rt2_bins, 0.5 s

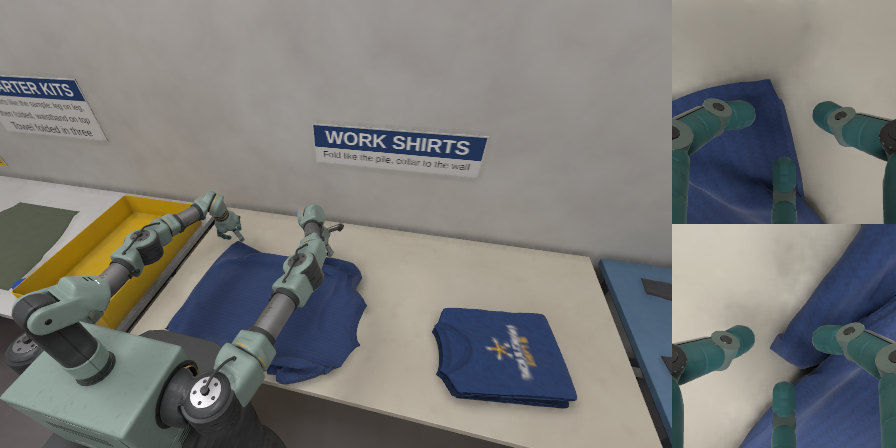R 749 -211 75, 31 0 -95, -95 0 -31, 46, tips 0 -31 146, 27 15 147, -27 16 146. L 754 168 74, 31 0 -95, 95 0 31, 46, tips 0 31 147, 27 -16 147, -27 -15 147. Base. Camera -148 -550 1045, 72 22 -66, 25 -97 -4

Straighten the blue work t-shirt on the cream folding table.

0 129 123 109 128 128 128 172 128 128 128 128 128 128 128 128 128 126 125 109 128 128 128 172 128 128 128 128 128 128 128 128 128 128 128 128
